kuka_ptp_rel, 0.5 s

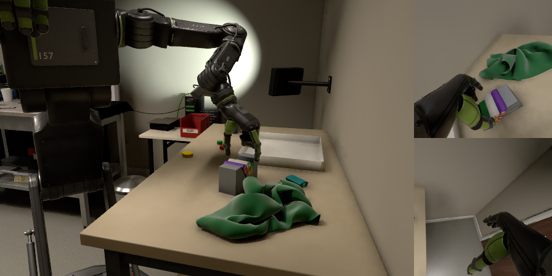R joints 88 23 -58 99 -124 107 -119, 521 -70 384, 0 0 -100, 100 0 0, 96, tips 15 -12 123, 21 106 124, 4 106 125, -13 107 122, -28 104 102. L joints 66 85 -97 129 28 -65 93, 374 384 92, -1 1 -100, -88 -47 0, 48, tips 15 -4 124, 15 -90 125, 6 -43 73, -10 -41 64, -21 -39 59. Torso joints 469. Base. Camera 1008 -81 346, -84 47 -26, 49 87 0

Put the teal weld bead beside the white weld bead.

R: PTP_REL {A1 -0.04, A2 0.02, A3 0.00, A4 -0.13, A5 -0.02, A6 -0.10, A7 -0.12}
L: PTP_REL {A1 1.47, A2 5.82, A3 4.63, A4 -19.70, A5 25.28, A6 26.49, A7 -44.82}
L: GRIP(48.1)
L: SET_ring({ring_x 0.2, ring_y 1.1, ring_z 1.0})
